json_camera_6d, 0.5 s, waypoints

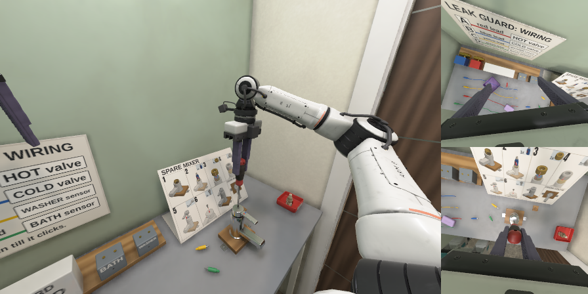R 67 75 507, -4 93 37, 73 -22 64, 31. L -398 17 231, -16 80 57, 42 -47 78, 128. Base. Camera 552, 0 -94 -33
{"right": {"position": [0.067, 0.075, 0.507], "rotation": [-0.681, -0.291, 0.672, 0.731, -0.224, 0.644], "gripper": 0.031}, "left": {"position": [-0.398, 0.017, 0.231], "rotation": [-0.894, -0.365, 0.262, 0.419, -0.470, 0.776], "gripper": 0.128}, "base": [0.000, 0.000, 0.000]}

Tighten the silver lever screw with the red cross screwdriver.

{"right": {"position": [0.068, 0.077, 0.508], "rotation": [0.305, -0.353, 0.884, 0.952, 0.096, -0.290], "gripper": 0.000}, "left": {"position": [-0.398, 0.017, 0.231], "rotation": [-0.893, -0.366, 0.261, 0.420, -0.472, 0.775], "gripper": 0.128}, "base": [0.000, 0.000, 0.000]}
